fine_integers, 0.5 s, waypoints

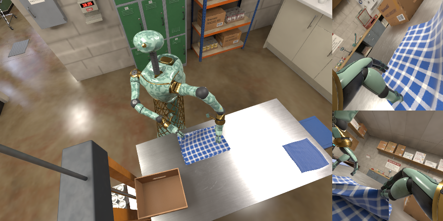R 315 316 106, -2 74 -67, 46 61 65, 0, tips 12 31 105, 18 41 105, 3 40 105. L 204 521 63, 0 0 -100, -91 -42 0, 71, tips 13 3 104, 17 -81 105, 3 -82 105. Camera 722 527 1122, -44 -34 -83, -46 88 -11
31524,31573,10610,-6215,-26227,-11503,0,1248,3096,10499,1775,4121,10513,329,3990,10549,20363,52076,6257,26487,-16883,-65,7149,1263,276,10432,1733,-8112,10517,349,-8155,10508

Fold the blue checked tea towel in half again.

31719,31908,11142,-6155,-26149,-11791,0,1557,5442,9514,1605,2738,9840,411,3271,10156,20363,52068,6247,26492,-16895,-52,7234,1269,343,10430,1727,-8134,10513,355,-8148,10505
